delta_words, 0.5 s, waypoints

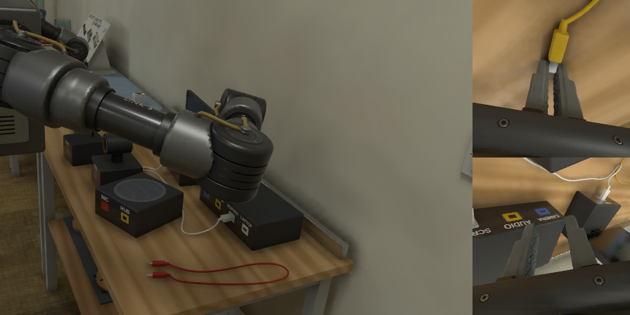R -20 486 1068, -21 76 61, -78 -51 37, 31. L -503 618 1623, 0 100 0, -37 0 -93, 7. Base. Camera 635, 4 38 92, 99 -12 0

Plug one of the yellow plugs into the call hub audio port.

R right 1 up 1 near 1 L right 8 up 32 near 8 ccw 3 tipright 1 close 7 B500500500
